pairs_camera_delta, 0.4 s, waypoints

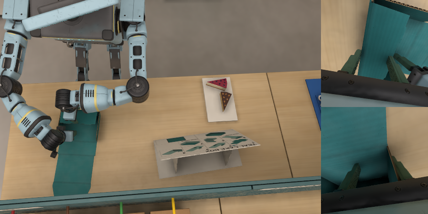R -468 128 1362, -5 -6 100, -100 -3 -5, 69. L -410 37 1327, -5 33 94, -4 94 -33, 60. Base. Camera 2090, 5 -37 -93

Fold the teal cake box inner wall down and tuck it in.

R: position x=-1 y=+3 z=+12 rotation rx=+0.1 ry=-1.6 rz=+0.7 grip=+1 | L: position x=+0 y=-2 z=+7 rotation rx=-1.3 ry=-0.1 rz=+0.0 grip=-1 | base forward=+0 left=+0 turn_left=+0.0
